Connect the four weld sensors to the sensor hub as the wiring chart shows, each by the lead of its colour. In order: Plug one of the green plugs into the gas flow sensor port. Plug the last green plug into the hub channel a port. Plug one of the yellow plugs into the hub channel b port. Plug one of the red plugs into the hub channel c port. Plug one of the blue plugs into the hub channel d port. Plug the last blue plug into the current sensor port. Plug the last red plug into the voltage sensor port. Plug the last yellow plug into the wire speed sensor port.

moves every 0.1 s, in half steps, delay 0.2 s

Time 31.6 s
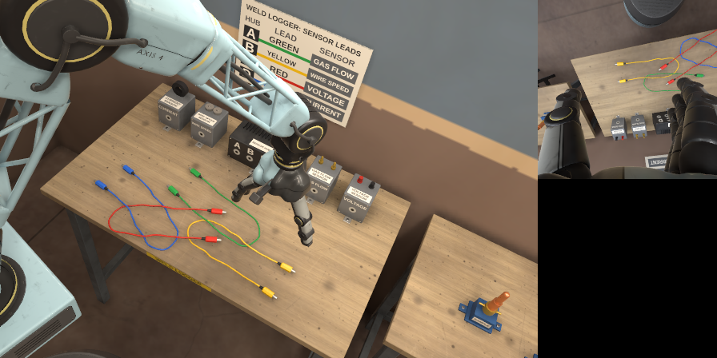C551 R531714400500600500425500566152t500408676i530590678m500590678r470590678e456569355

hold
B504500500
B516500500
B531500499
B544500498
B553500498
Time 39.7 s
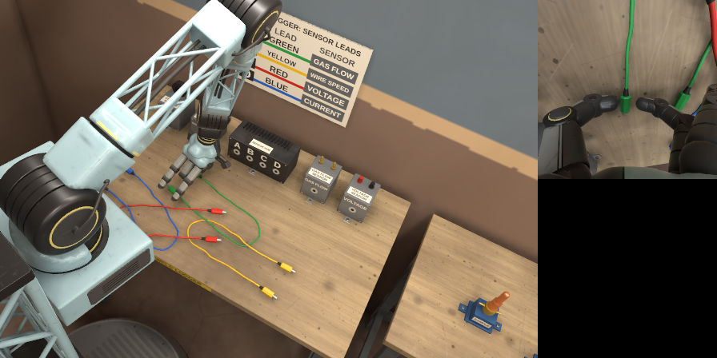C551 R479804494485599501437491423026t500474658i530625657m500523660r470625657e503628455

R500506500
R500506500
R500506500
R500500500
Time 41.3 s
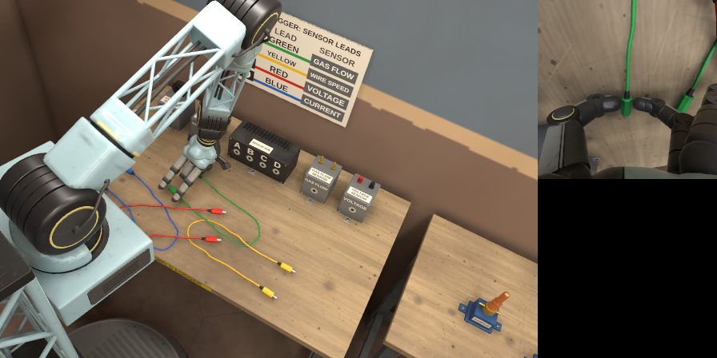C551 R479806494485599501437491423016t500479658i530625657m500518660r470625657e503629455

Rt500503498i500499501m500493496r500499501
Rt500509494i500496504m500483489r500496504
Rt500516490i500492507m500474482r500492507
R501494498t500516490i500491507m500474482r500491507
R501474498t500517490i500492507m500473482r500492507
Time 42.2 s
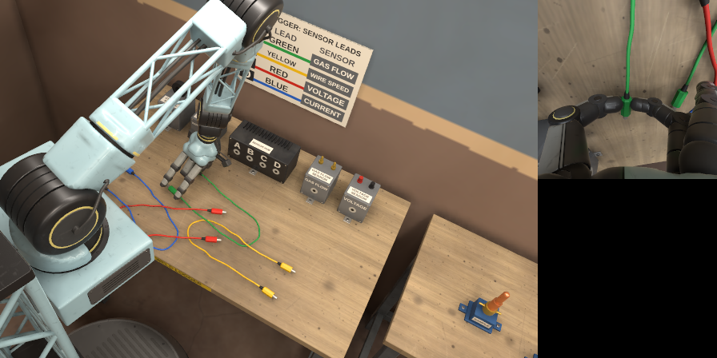C551 R481796494485599500435490425009t500481656i530611668m500514659r470611668e506622449

R589446467490542512500i500492504r500492504
R603468462490548515500
R612484457489550517500i500493504r500493504
R616496455490552518500i500493503r500493503
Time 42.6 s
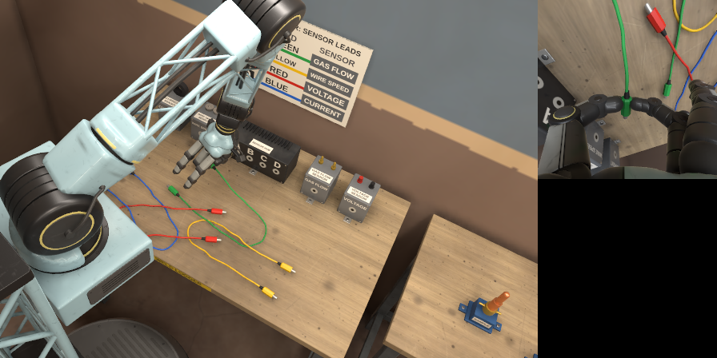C551 R496785488479598500420482442009t500482656i530603672m500514659r470603672e518617430

R618500457492554519500
R620502453495556519500
R619502452498556519500e559540401
R617502454499554520500e551540402
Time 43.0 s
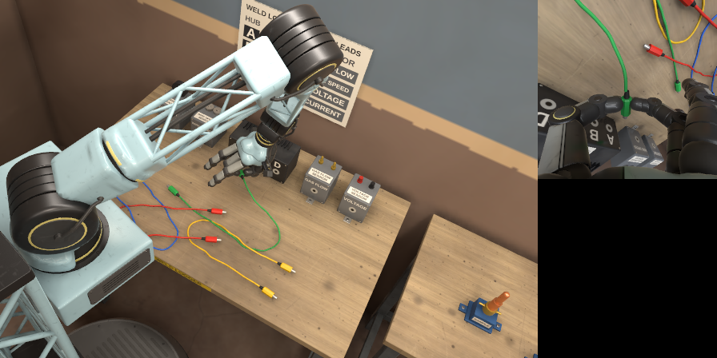C551 R520783479467594504408468478009t500482656i530595676m500514659r470595676e533624409

R618504457502554520500e547546404
R619508455503554518500
R616516455506554518500
R602536470506546515500
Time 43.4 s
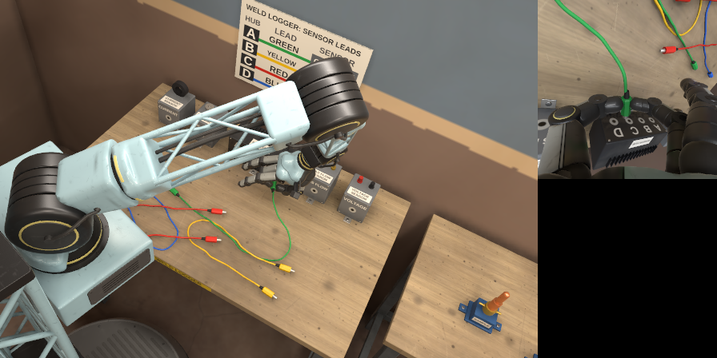C551 R545784469458589520412455516009t500482656i530595676m500514660r470595676e543633389

R585554487506536512500
R553558507503520505500
R525548517502508501500
R507526516
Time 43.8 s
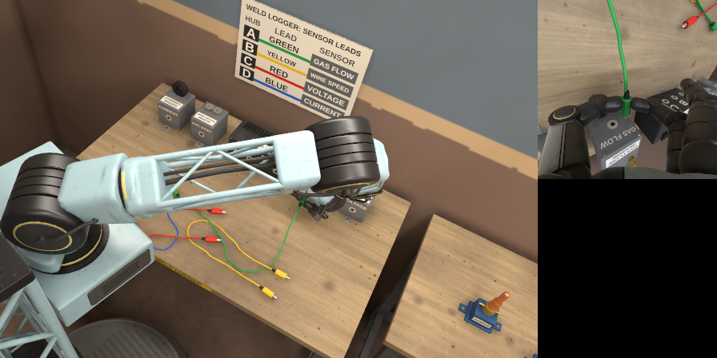C551 R565792464457583536426445539009t500482656i530595676m500514660r470595676e550649378

hold
hold
hold
hold
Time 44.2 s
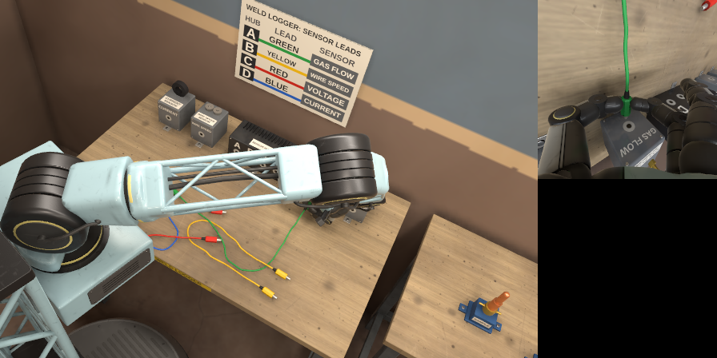C551 R567797466457583536427445540009t500482656i530595676m500514660r470595676e550653380

R499500502i500506497m500472480r500506497
Ri500517491r500517491
Ri500518490r500518490
Ri500517489r500517489
